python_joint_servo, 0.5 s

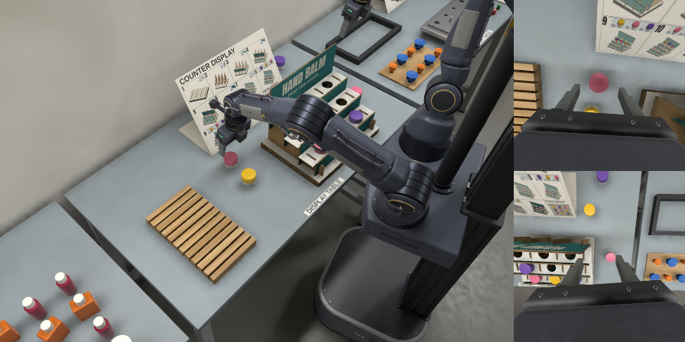R joints -4 4 -9 95 -21 69 7, 435 -334 327, 19 -3 -98, -15 -99 0, 61. L joints 2 52 12 73 -36 50 10, 628 160 111, 20 -5 -98, -26 -97 0, 72. Torso joints 582. Base. Camera 97 983 1183, 29 -56 -78, -89 -46 0
right.servo_j([-0.064, 0.065, -0.155, 1.657, -0.370, 1.202, 0.127])
right.gripper.move(0.061)
left.servo_j([0.030, 0.908, 0.202, 1.269, -0.620, 0.880, 0.166])
left.gripper.move(0.072)
torso.move(0.582)
base.move(0.000, 0.000, 0.000)

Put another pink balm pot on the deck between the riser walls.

left.servo_j([0.043, 1.000, 0.168, 1.263, -0.642, 0.786, 0.180])
